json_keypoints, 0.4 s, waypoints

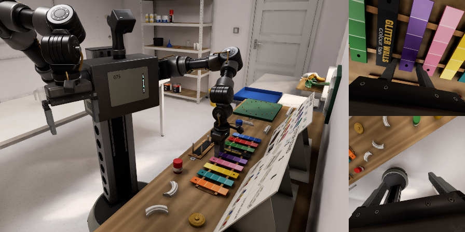R 472 -365 334, 0 0 -100, 0 -100 0, 110. L 523 236 21, 0 0 -100, 30 -95 0, 51. Base. Camera 1125 -531 622, -71 58 -40, 63 77 0
{"right": {"points": [471.9, -365.0, 454.1, 472.0, -300.0, 334.1, 472.0, -430.0, 334.1]}, "left": {"points": [523.2, 235.4, 140.7, 534.0, 201.8, 20.7, 512.7, 269.2, 20.7]}, "base": [0.0, 0.0, 0.000]}

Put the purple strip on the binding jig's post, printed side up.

{"right": {"points": [471.9, -364.8, 454.0, 472.0, -299.8, 334.1, 471.9, -429.8, 334.0]}, "left": {"points": [522.3, 235.6, 141.6, 529.3, 215.7, 21.7, 516.4, 255.4, 21.6]}, "base": [-0.5, 0.0, -0.001]}
